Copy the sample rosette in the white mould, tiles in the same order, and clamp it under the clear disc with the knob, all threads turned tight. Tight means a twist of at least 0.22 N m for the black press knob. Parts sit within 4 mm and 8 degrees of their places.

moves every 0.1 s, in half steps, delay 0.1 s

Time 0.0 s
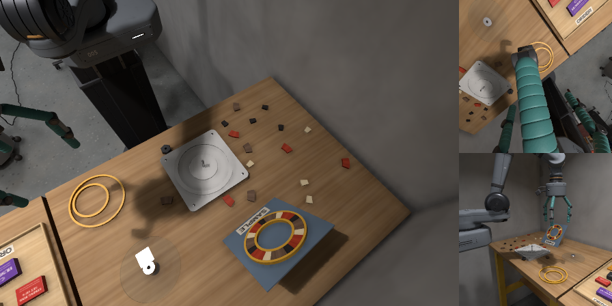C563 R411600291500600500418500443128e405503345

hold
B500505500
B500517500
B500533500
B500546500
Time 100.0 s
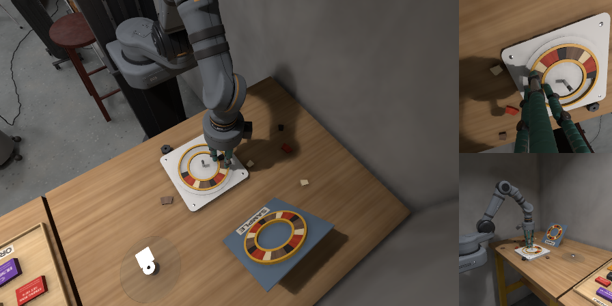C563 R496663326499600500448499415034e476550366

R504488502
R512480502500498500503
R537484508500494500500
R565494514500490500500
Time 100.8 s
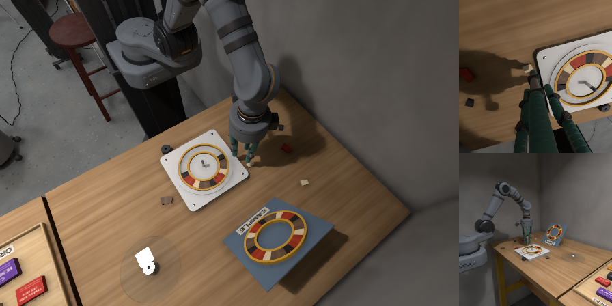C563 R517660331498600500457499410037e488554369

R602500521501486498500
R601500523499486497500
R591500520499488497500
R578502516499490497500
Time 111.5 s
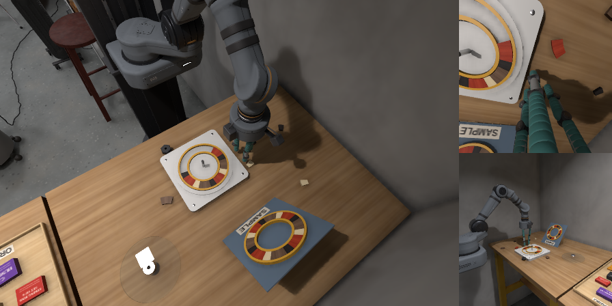C563 R512664334500600500491500600037e487555374

R497518501
R497520501
R500516500
R504510497
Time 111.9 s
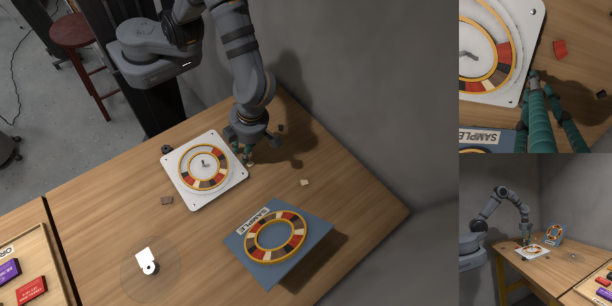C563 R512668334500600500491500600037e488557373

R505504494
R509500491
R510500489
R511500488
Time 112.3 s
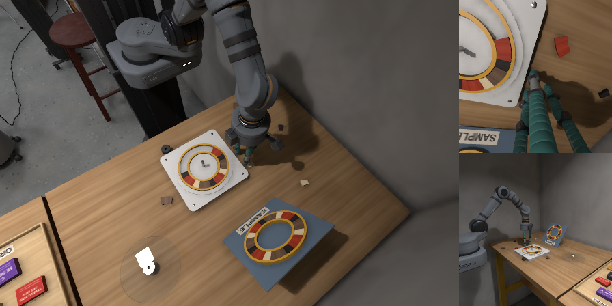C563 R514668332500600500491500600037e489558372

R510500489
R509498491
R505500494
R502498496
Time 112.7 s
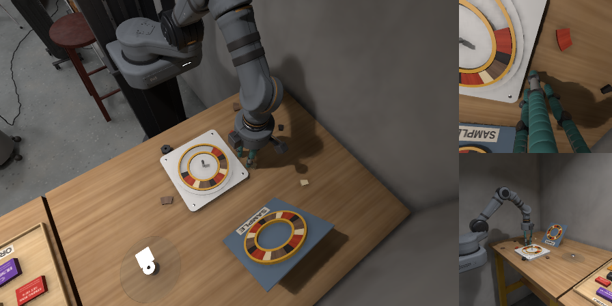C563 R515668330500600500491500600037e490559370

R499494502
R498484504
R500480500500498500497
R506484488500488500507
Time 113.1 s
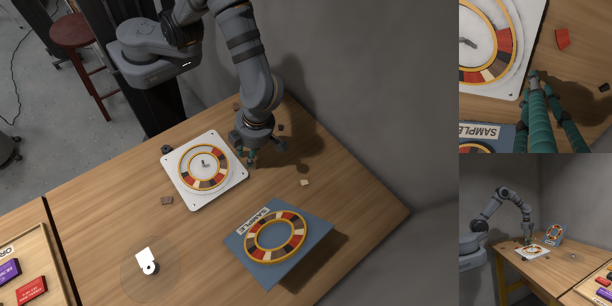C563 R515665330500600500491500600035e489558371

R512494477500478500500
R513500471500476500500
R513500475500476500500
R507498486
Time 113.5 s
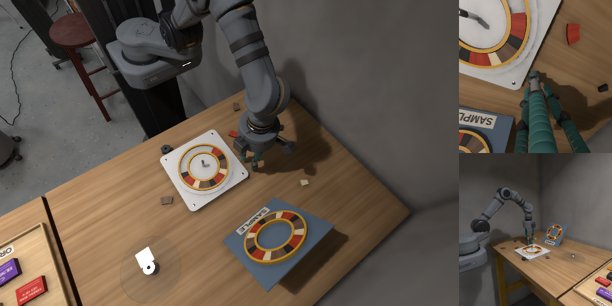C563 R518664325500600500474500596034e491560367

R503500495501496498500
hold
R500500500
R500500500500502500500
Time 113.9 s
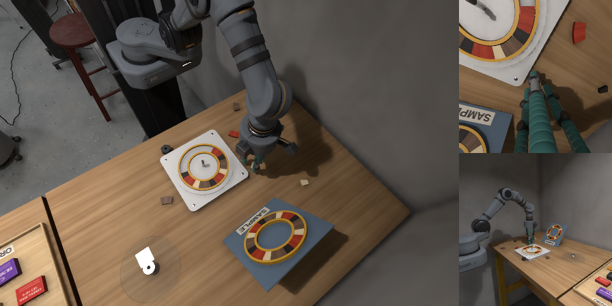C563 R518664324500600500472500596034e490560366

R501502503500512500500
R501504503500522500500
R501504503500526500500
R500504500499526502500
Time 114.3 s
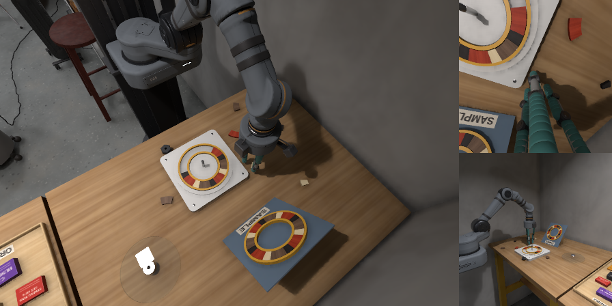C563 R519665325500600500485500599034e491560367

R500510500499516502500
R500514500
R500514500
R500510500
